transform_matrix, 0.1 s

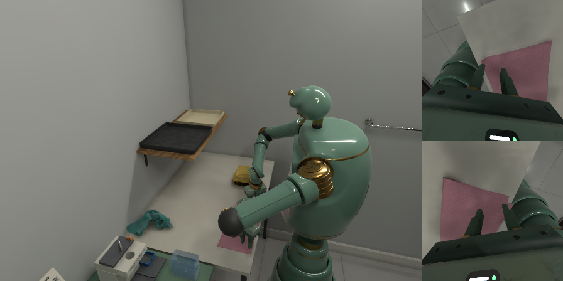R 294 -129 47, -1 -1 -100, -87 -50 2, 42. L 288 159 47, -1 1 -100, 86 -51 -1, 34. Base. Camera 144 1048 1010, 29 -85 -43, -95 -30 -3
right matrix: 0.499 -0.867 -0.012 0.294 -0.867 -0.498 -0.009 -0.129 0.002 0.015 -1.000 0.047; gripper: 0.042
left matrix: 0.507 0.862 -0.009 0.288 0.862 -0.507 0.011 0.159 0.005 -0.014 -1.000 0.047; gripper: 0.034
base: 0.000 0.000 0.000

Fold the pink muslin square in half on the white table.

right matrix: 0.491 -0.871 -0.013 0.294 -0.871 -0.491 -0.009 -0.130 0.002 0.016 -1.000 0.046
left matrix: 0.518 0.855 -0.009 0.290 0.855 -0.518 0.012 0.160 0.005 -0.014 -1.000 0.047
